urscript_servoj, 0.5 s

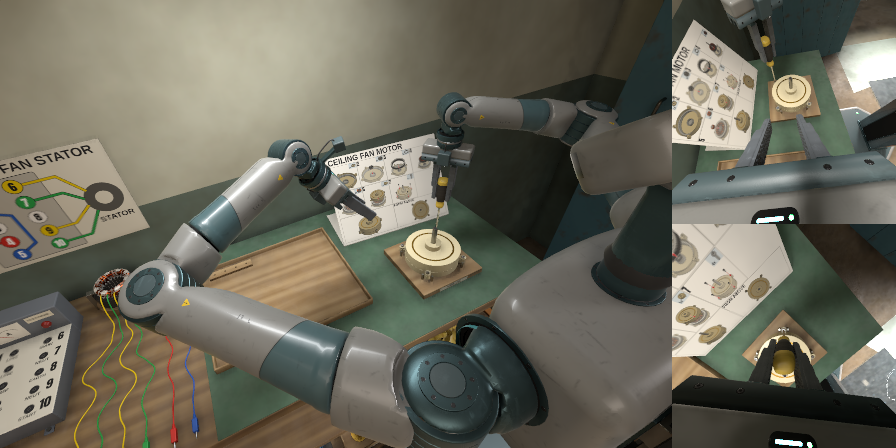R joints 96 41 -83 107 -83 100 -58, 578 -204 200, 0 -1 -100, -82 -57 0, 29. L joints 92 46 -74 112 -67 68 -24, 549 75 277, 0 -65 -76, -100 1 0, 46. Torso joints 650. Base. Camera -31 391 775, 72 -29 -63, -43 -90 -8
servoj([1.6712, 0.7123, -1.4419, 1.8644, -1.4462, 1.7382, -1.0056]) # right
rq_move(198) # right
servoj([1.5979, 0.8077, -1.2863, 1.9576, -1.1621, 1.1918, -0.4225]) # left
rq_move(163) # left
set_torso([0.650])
set_base([0.000, 0.000, 0.0000])

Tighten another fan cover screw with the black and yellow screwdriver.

servoj([1.6438, 0.7113, -1.4147, 1.8707, -1.4677, 1.7522, -1.9762]) # right
rq_move(255) # right
set_base([0.000, 0.000, 0.0001])
